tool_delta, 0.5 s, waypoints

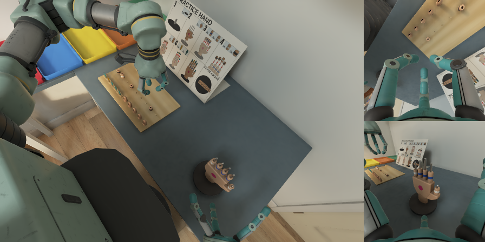R 179 526 33, 16 0 99, 85 50 -14, 142, tips 0 -109 127, 96 55 129, -96 55 129. L -51 501 393, 0 100 0, -46 0 89, 27, tips 0 22 147, 19 -11 146, -19 -11 146. Base. Camera 690, 10 88 46, 99 -11 0

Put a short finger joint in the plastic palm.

R500500500t500500500i500500500m500500500 L542683537499499498499t500499500i500500500m500500500 B500500500
